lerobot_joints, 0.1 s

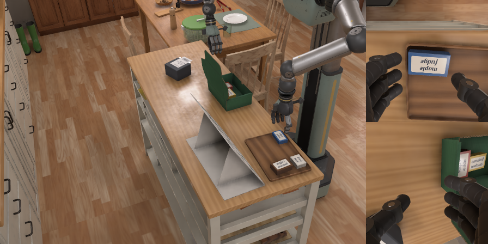R joints 93 63 -114 112 -51 6 46, 475 -241 169, 6 38 -92, -4 93 38, 44, tips 0 -31 145, 23 30 147, 0 30 147, -23 30 147. L joints 85 70 -116 105 -61 -9 28, 421 412 84, 0 0 -100, 9 100 0, 64, tips 0 41 145, 23 -40 147, 0 -41 147, -23 -40 147. Torso joints 925. Base. Camera 1268 1580 1259, -23 -74 -63, -93 35 -7
{"right_j1.pos": 93.4, "right_j2.pos": 63.2, "right_j3.pos": -113.9, "right_j4.pos": 111.9, "right_j5.pos": -51.2, "right_j6.pos": 6.2, "right_j7.pos": 45.6, "right_grip.pos": 35, "right_thumb_x.pos": 0.0, "right_thumb_y.pos": -31.4, "right_thumb_z.pos": 144.9, "right_index_x.pos": 23.0, "right_index_y.pos": 30.4, "right_index_z.pos": 146.8, "right_middle_x.pos": 0.0, "right_middle_y.pos": 30.3, "right_middle_z.pos": 146.7, "right_ring_x.pos": -23.0, "right_ring_y.pos": 30.4, "right_ring_z.pos": 146.7, "left_j1.pos": 85.3, "left_j2.pos": 69.7, "left_j3.pos": -115.8, "left_j4.pos": 105.4, "left_j5.pos": -60.8, "left_j6.pos": -9.1, "left_j7.pos": 28.4, "left_grip.pos": 51, "left_thumb_x.pos": 0.0, "left_thumb_y.pos": 41.4, "left_thumb_z.pos": 145.2, "left_index_x.pos": 23.0, "left_index_y.pos": -40.1, "left_index_z.pos": 146.9, "left_middle_x.pos": 0.0, "left_middle_y.pos": -40.6, "left_middle_z.pos": 146.7, "left_ring_x.pos": -23.0, "left_ring_y.pos": -40.1, "left_ring_z.pos": 146.6, "t1.pos": 925.0, "forward.pos": 0.0, "left.pos": 0.0, "turn_left.pos": 0.0}

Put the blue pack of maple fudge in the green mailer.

{"right_j1.pos": 93.3, "right_j2.pos": 63.1, "right_j3.pos": -113.9, "right_j4.pos": 111.8, "right_j5.pos": -51.2, "right_j6.pos": 6.3, "right_j7.pos": 45.6, "right_grip.pos": 35, "right_thumb_x.pos": 0.0, "right_thumb_y.pos": -30.9, "right_thumb_z.pos": 145.2, "right_index_x.pos": 23.0, "right_index_y.pos": 30.2, "right_index_z.pos": 146.8, "right_middle_x.pos": 0.0, "right_middle_y.pos": 30.3, "right_middle_z.pos": 146.7, "right_ring_x.pos": -23.0, "right_ring_y.pos": 30.2, "right_ring_z.pos": 146.7, "left_j1.pos": 82.2, "left_j2.pos": 67.4, "left_j3.pos": -116.2, "left_j4.pos": 101.7, "left_j5.pos": -57.5, "left_j6.pos": -9.2, "left_j7.pos": 27.0, "left_grip.pos": 63, "left_thumb_x.pos": 0.0, "left_thumb_y.pos": 50.4, "left_thumb_z.pos": 145.2, "left_index_x.pos": 23.0, "left_index_y.pos": -49.2, "left_index_z.pos": 146.9, "left_middle_x.pos": 0.0, "left_middle_y.pos": -49.6, "left_middle_z.pos": 146.8, "left_ring_x.pos": -23.0, "left_ring_y.pos": -49.1, "left_ring_z.pos": 146.7, "t1.pos": 924.9, "forward.pos": -0.1, "left.pos": 0.1, "turn_left.pos": 0.0}
